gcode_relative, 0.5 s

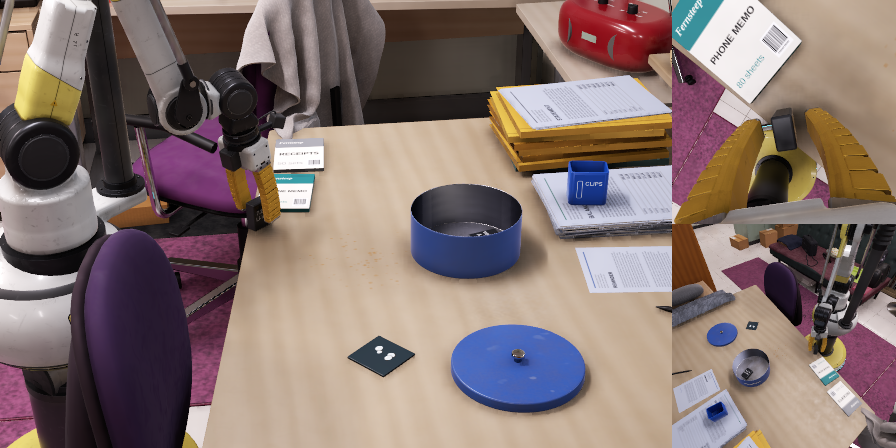R 161 361 32, -2 18 -98, 100 -2 -3, 53. Camera 1458 -886 1007, -58 65 -49, 76 65 -3

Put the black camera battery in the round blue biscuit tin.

G91 G1 X-0.3 Y-0.1 Z-1.9 A0.0 B0.0 C0.0 S13.1
